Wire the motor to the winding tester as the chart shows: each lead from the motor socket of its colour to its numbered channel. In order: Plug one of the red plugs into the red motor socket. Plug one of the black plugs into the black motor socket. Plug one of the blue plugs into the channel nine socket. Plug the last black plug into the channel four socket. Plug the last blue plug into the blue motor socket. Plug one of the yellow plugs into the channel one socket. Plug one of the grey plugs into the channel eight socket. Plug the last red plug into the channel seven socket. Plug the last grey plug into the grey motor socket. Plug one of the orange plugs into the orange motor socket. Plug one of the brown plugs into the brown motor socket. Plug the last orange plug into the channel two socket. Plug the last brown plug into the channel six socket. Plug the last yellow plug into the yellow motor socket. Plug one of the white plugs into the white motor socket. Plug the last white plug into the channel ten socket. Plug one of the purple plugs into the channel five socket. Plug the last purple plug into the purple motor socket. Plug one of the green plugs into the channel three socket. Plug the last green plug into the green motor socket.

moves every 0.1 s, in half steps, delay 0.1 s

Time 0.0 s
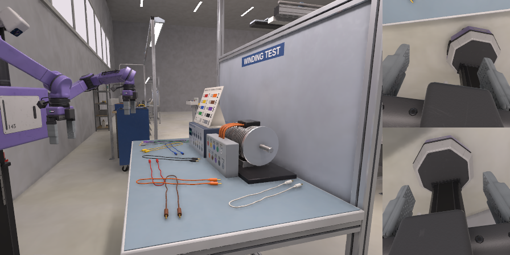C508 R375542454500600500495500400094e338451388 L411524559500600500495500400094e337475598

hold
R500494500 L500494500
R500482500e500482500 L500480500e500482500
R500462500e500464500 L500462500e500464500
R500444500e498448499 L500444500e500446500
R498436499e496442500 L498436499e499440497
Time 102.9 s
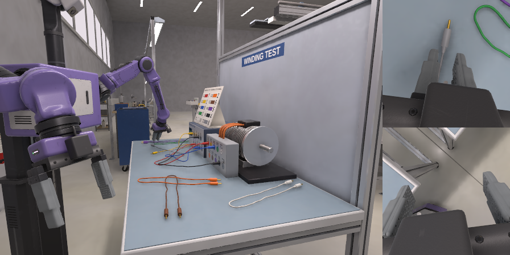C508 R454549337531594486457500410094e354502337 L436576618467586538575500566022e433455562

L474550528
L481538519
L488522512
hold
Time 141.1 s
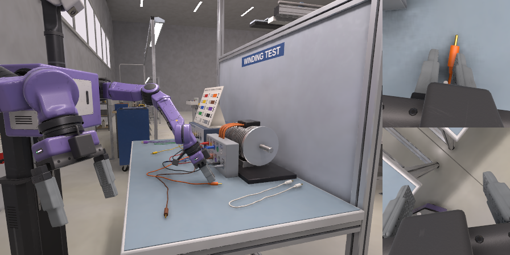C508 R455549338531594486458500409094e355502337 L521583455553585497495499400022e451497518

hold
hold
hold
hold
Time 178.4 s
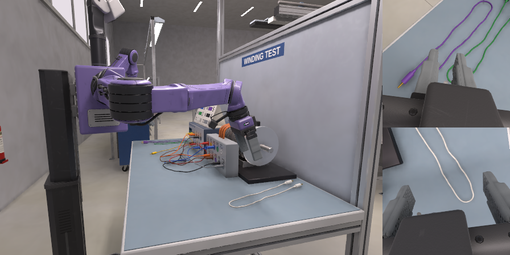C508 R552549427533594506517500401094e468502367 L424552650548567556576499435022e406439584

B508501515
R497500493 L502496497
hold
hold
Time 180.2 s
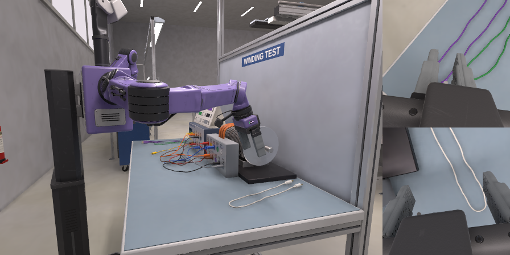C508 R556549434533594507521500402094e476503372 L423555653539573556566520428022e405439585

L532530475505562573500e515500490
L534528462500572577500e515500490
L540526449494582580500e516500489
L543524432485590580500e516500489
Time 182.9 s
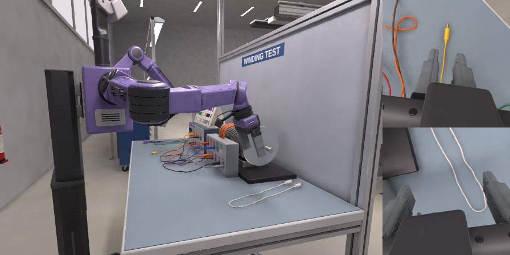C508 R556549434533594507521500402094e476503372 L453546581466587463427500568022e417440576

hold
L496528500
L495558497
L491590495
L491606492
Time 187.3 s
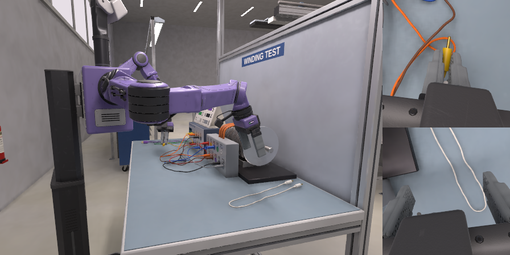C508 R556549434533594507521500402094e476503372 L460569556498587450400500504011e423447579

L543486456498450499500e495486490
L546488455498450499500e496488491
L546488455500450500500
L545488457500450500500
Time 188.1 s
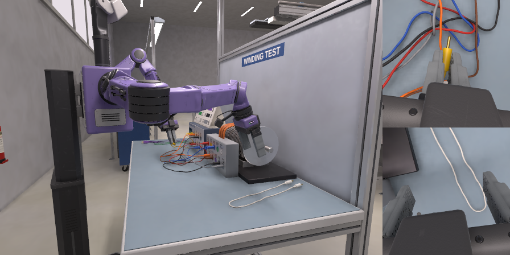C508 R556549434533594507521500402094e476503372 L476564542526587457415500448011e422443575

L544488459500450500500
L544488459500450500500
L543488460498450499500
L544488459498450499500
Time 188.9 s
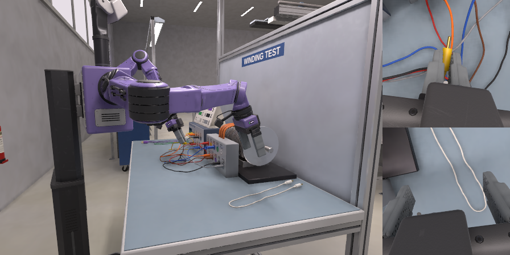C508 R556549434533594507521500402094e476503372 L490561528545587479458500409011e427447574

L541488459501450498500
L541488459501450498500
L541488459500450500500
L541488459500450500500
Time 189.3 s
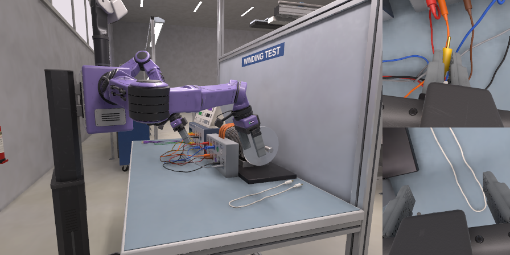C508 R556549434533594507521500402094e476502372 L497559521549587493486500401011e433449567

L545494464500450500500
L555502467500454500500
L560512478500462500500
L557520490
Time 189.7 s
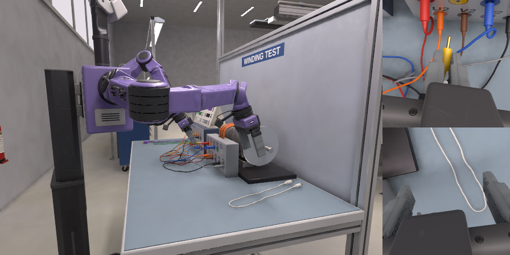C508 R556549434533594507521500402094e476502372 L505558515549587507515500401011e438451556

L544520501499488497500
hold
hold
hold
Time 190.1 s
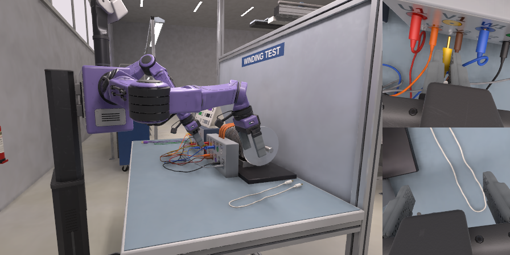C508 R556549434533594507521500402094e476502372 L513561514548587512525500403011e443457552

hold
hold
L510500503501500503500
L516500505
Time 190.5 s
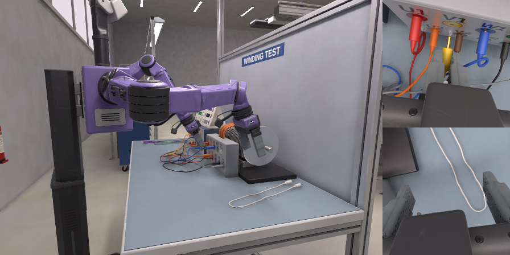C508 R556549434533594507521500402094e476502372 L513561514549586512525500403011e443457552

L522500506
L523500504500502500500
L525500506
L525500506
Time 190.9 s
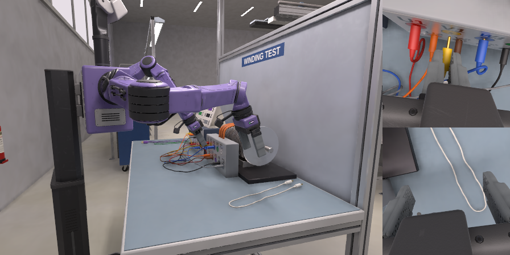C508 R556549434533594507521500402094e476502372 L516561515548587513525500403011e443459552

L526500507
L528500508
L530500509
L528500508
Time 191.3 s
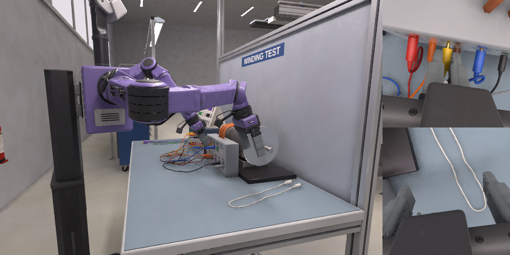C508 R555548434534594507521500402094e476502372 L520561516547587512525500403011e444461553

L527500509500500496500
L522500506
hold
hold
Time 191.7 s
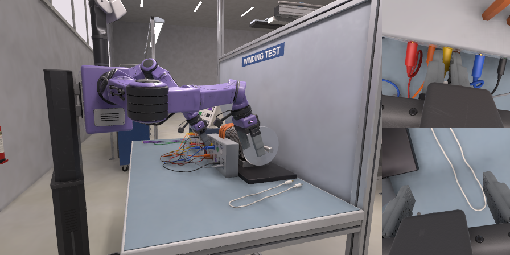C508 R555548434534594507521500402094e476502372 L521561516547588512524500403011e445462553

hold
L507500504
L497500501
L494500499501500498500
hold
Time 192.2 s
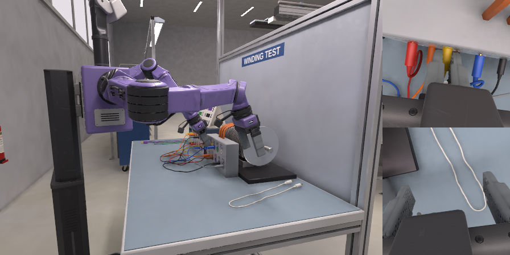C508 R555548434534594507521500402094e476502372 L521561516548587512524500403011e445462553

hold
hold
L496500500500500500511
hold
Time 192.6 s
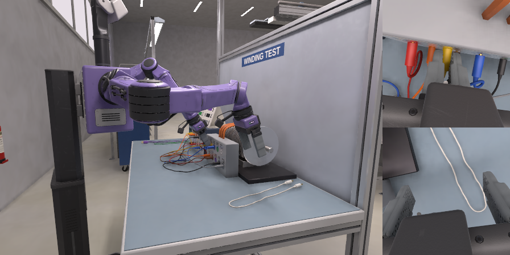C508 R556549434533594507521500402094e476502373 L521561516548587512524500403011e445461553

hold
hold
L498496499499500502500
L490476497497500510500
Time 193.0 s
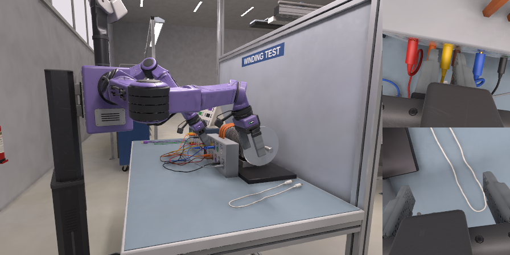C508 R556549434533594507521500402094e476502372 L520561516548587512524500403022e445461552

L484454488496500519500
L495454466493500526500
L508472444493500531500
L519504437491500530500
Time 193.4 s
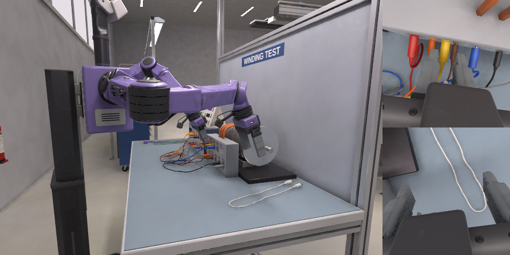C508 R556549434533594507521500402094e476502372 L519555514541591511525500403022e443460554

L523526446493500524500
L520540467496500514500e526568480
L513542487e517554491
L505530499499500502500
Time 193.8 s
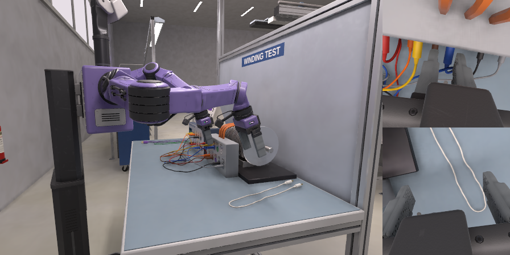C508 R556549434533594507521500402094e476502372 L522558505527596507525500403022e448469549

hold
hold
hold
hold
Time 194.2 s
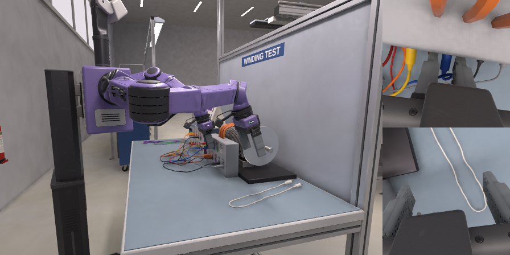C508 R556549434533594507521500402094e476503372 L523562505526596507525500403022e449474549

hold
L499500502500500500478
hold
L500500500
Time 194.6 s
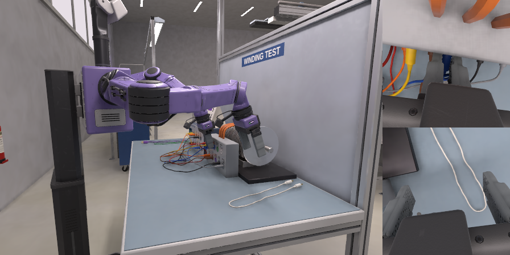C508 R556549434533594507521500402094e476503372 L523562505526596507524500403011e449473549

hold
L503500502
L508500502501500498500
L514500504e502514504
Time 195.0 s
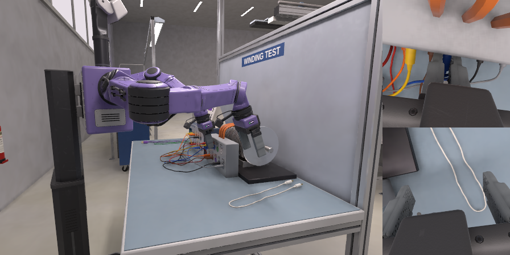C508 R556549434533594507521500402094e476503372 L523562505526596507525500403011e449474549

L519500507e504518505
L522500506499500497500e503516507
L519500507e502510504
Le501506503
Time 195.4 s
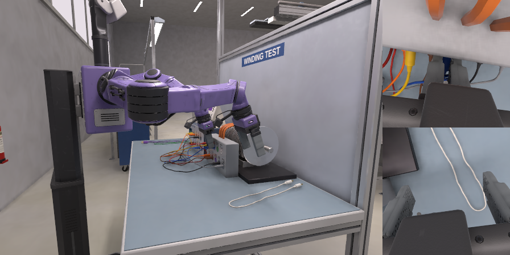C508 R555548434534594507521500402094e476503372 L524562505525597507525500403011e450476549

hold
hold
hold
L505500503
L496500500
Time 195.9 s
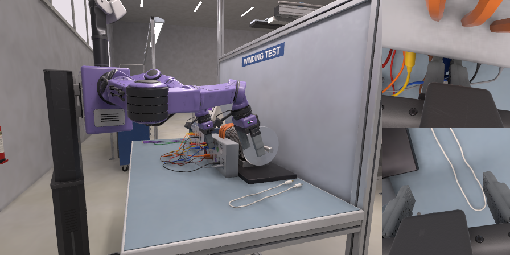C508 R555548434534594507521500402094e476503372 L524562505525597507525500403011e450477550

L493500500
hold
hold
hold
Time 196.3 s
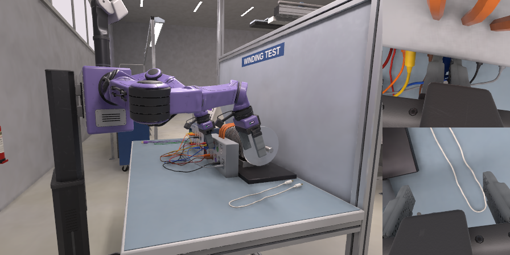C508 R556549434533594507521500402094e476503373 L524562505527596507524500403011e450475551

hold
L496500500501500503511
hold
hold
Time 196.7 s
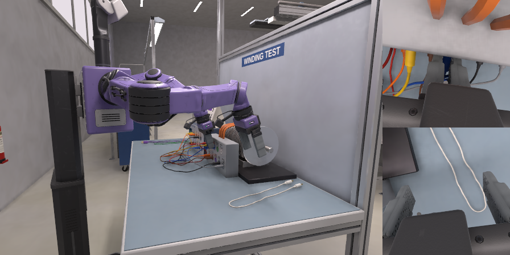C508 R556549434533594507521500402094e476503373 L524562505527596507524500403011e450475551

L497498501500498500500
L497494501
L487470499
L468446502
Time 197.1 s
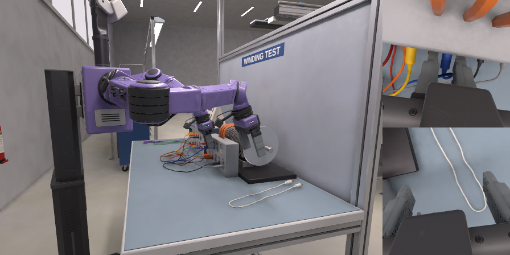C508 R556549434533594507521500402094e476503372 L523562505527596507525500403022e450475551

L433446514500496500500
L403460533500490500500
L390480562500486500500
L394490588500484500500
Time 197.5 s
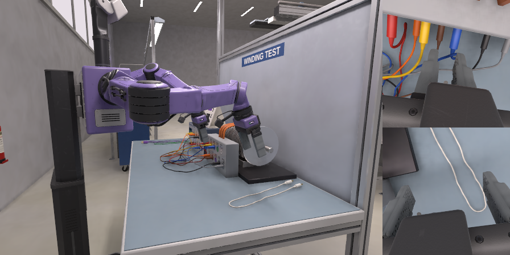C508 R556549434533594507521500402094e476503372 L514554506527596508527500404022e446466556

L408496610500484500500
L420498622500486500500
L427498629502486501500
L431498631502486501500e423468585
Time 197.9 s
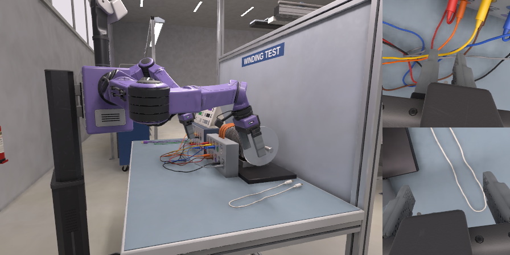C508 R556549434533594507521500402094e476503372 L499552523528596510535500406022e436457572

L433496630502484501500e418472579
L433496630500484500500e410478576
L433498630500484500500
L432498632500484500500
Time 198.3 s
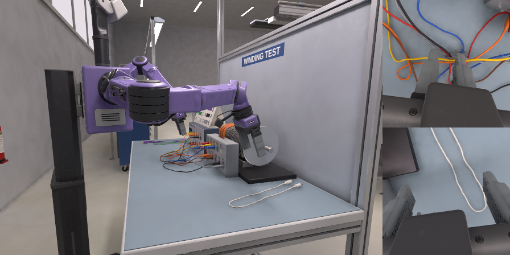C508 R556549434533594507521500402094e476503372 L487552544527595512543500410022e422452586

L432498632503484499500
L432496632503484499500
L434496633503486499500
L434496633503486499500
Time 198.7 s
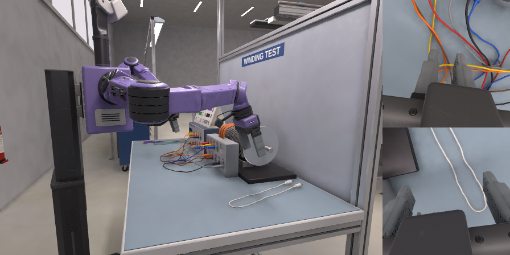C508 R556549434533594507521500402094e476503372 L476551566527595515550499414022e404451597

L434498633503484499500
L432498632502484501500
L432498632502484501500
L432498632502484501500
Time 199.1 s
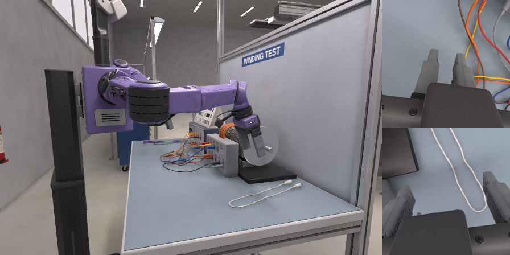C508 R556549434533594507521500402094e476503372 L465550588527595518557499418022e384454604

L432498632503484499500
L434498629503486499500
L442498612503488499500
L452500592502490501500e459496487
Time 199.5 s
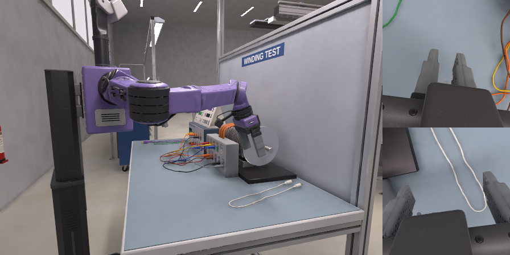C508 R556549434533594507521500402094e476503372 L454549609526594520564499423022e365460606

L460500579502490501500e507434465
L460498579503490502500e536402452
L455496590503488499500e542406450
L454494596503488499500e530436462
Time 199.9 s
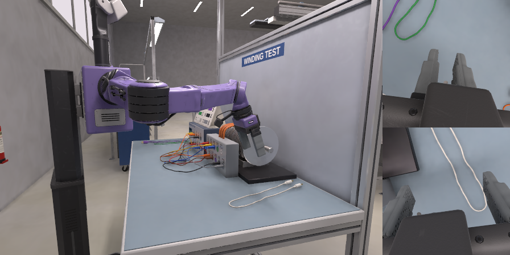C508 R556548434533594507521500402094e476503372 L447550623525594522568500427022e362454602

L457494586503490499500e519464476
L468496565e513482487
L481498535500496500500e507490492
Le504496498
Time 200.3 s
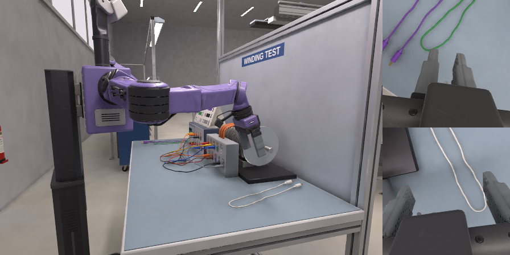C508 R556549434533594507521500402094e476503372 L440549637524594525572500430022e366446597

hold
hold
hold
hold
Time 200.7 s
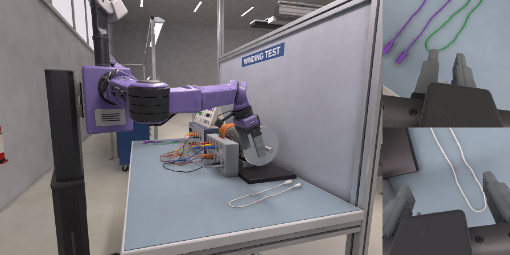C508 R556549434533594507521500402094e476503372 L439549639523594525573500431022e367445596

B494500509
B483500525
R497498501 B471499541
L489496498 B467499546
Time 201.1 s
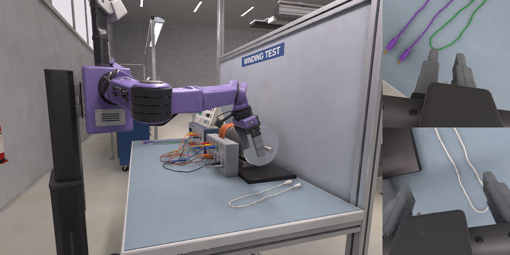C508 R556549437533594508524500403094e477503373 L433549639522594525575500433022e361445594

L489496498501500498500 B472499539
B485500521
hold
R513510501 L517504503
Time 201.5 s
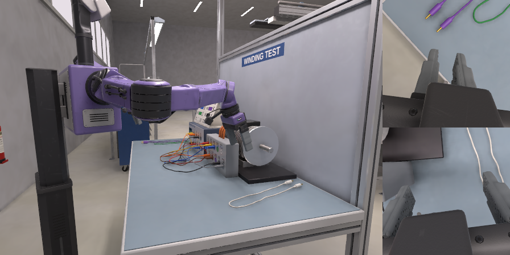C508 R547547449533594512534500406094e479502377 L403548636521594528581499442022e339445584

hold
hold
hold
hold
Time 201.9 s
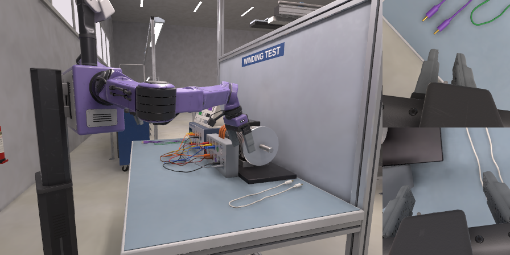C508 R549549449532594512534500406094e479503377 L406549636520594528581500442022e340445584

L503502502
hold
hold
hold
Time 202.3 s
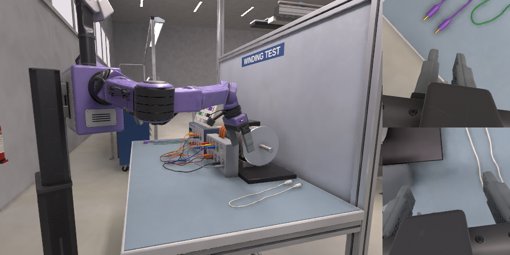C508 R549549448532594512534500406094e478503377 L406549636520594528581500442022e340445584

R528510496502498492460e501490498
R563524491505496484460e508480502
R597538486508492479460
R615544483509490477467
